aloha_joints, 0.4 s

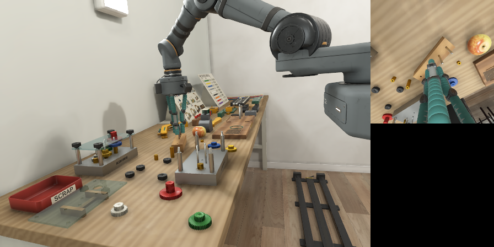R joints 1 25 49 80 -16 60 -48, 617 -193 865, 0 0 -100, 11 -99 0, 19. Torso joints 742. Base. Camera 268 638 1062, 35 -92 -19, -94 -34 -8
[0.016, 0.430, 0.862, 1.389, -0.278, 1.044, -0.835, 0.15, 0.742, 0.000, 0.000, 0.000]

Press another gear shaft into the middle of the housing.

[0.016, 0.429, 0.862, 1.389, -0.278, 1.045, -0.835, 0.00, 0.742, 0.000, 0.000, 0.000]
